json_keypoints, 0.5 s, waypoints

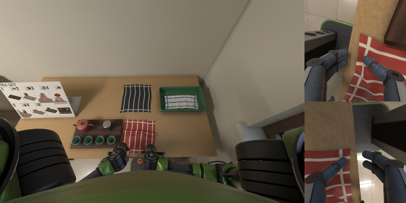R 163 14 779, -9 0 -100, -100 -3 9, 30, tips 0 -25 145, 12 22 147, -12 22 147. L 171 183 780, -9 -1 -100, 98 17 -9, 29, tips 0 23 145, 12 -23 147, -12 -23 147. Base. Camera 96 2 1655, 48 1 -87, 2 -100 0
{"right": {"points": [174.0, 14.0, 898.7, 187.8, 14.8, 776.9, 137.6, 13.2, 781.7], "thumb": [0.0, -25.1, 145.5], "index": [11.5, 22.5, 146.7], "middle": [-11.5, 22.4, 146.8]}, "left": {"points": [181.6, 183.5, 899.0, 194.8, 186.7, 777.3, 146.7, 178.5, 781.7], "thumb": [0.0, 23.4, 145.4], "index": [11.5, -22.8, 146.6], "middle": [-11.5, -22.6, 146.8]}, "base": [0.0, 0.0, 0.000]}

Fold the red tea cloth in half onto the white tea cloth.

{"right": {"points": [170.1, 13.5, 898.8, 180.9, 14.1, 776.9, 134.1, 12.6, 781.9], "thumb": [0.0, -21.8, 144.9], "index": [11.5, 22.8, 146.8], "middle": [-11.5, 22.7, 146.9]}, "left": {"points": [175.7, 183.8, 897.9, 186.2, 187.1, 776.1, 140.1, 179.1, 781.0], "thumb": [0.0, 20.6, 145.4], "index": [11.5, -23.2, 146.7], "middle": [-11.5, -23.0, 146.9]}, "base": [-0.1, 0.2, 0.000]}
